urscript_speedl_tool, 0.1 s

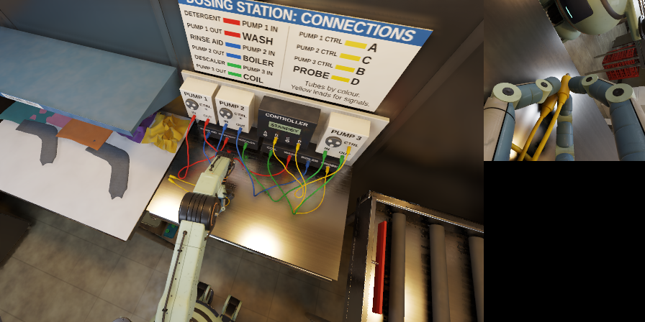R -160 988 271, -26 48 -84, -90 -43 3, 10, tips 0 -13 145, 12 7 145, -10 6 145. Base. Camera 1909, -2 88 48, 100 2 0

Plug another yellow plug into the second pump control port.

speedl(in_tool([0.000, 0.000, 0.000, 0.00, 0.00, 0.00]), a=5)
rq_move(255)
set_thumb([0.000, 0.000, 0.000])
set_index([0.000, 0.000, 0.000])
set_middle([0.000, 0.000, 0.000])
set_base([0.000, 0.000, 0.00])
